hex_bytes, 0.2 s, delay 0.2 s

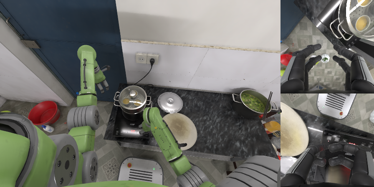R 57 788 231, 0 100 0, -98 0 -19, 0, tips 0 0 147, 18 11 108, -18 11 108, -18 -11 108. L -243 606 452, 5 100 -5, 63 -8 -78, 31, tips 18 24 147, 18 -24 147, -18 -23 146, -18 24 147. Base. Camera 1670, 0 83 56, 100 0 0

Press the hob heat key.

7F18DA8A781682381CFFF800800800800800800800800800800800800800800800800800800C02800800800800800800800800800800800800800800800
